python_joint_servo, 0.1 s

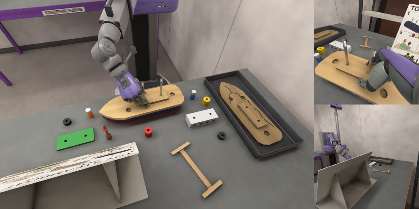R joints 18 76 101 47 -59 -37, 678 -48 77, -8 48 -87, 99 17 0, 22, tips 17 18 122, 15 78 123, 7 33 70, -8 28 65, -17 31 56. Torso joints 709. Base. Camera 1102 -80 574, -61 11 -79, 17 99 1
arm.servo_j([0.317, 1.321, 0.101, 0.813, -1.029, -0.642])
arm.gripper.move(0.022)
arm.move_thumb(0.017, 0.018, 0.122)
arm.move_index(0.015, 0.078, 0.123)
arm.move_middle(0.007, 0.033, 0.070)
arm.move_ring(-0.008, 0.028, 0.065)
arm.move_little(-0.017, 0.031, 0.056)
torso.move(0.709)
base.move(0.000, 0.000, 0.000)

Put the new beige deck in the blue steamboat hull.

arm.servo_j([0.317, 1.325, 0.102, 0.812, -1.032, -0.640])
arm.gripper.move(0.023)
arm.move_ring(-0.008, 0.028, 0.064)
arm.move_little(-0.016, 0.031, 0.057)
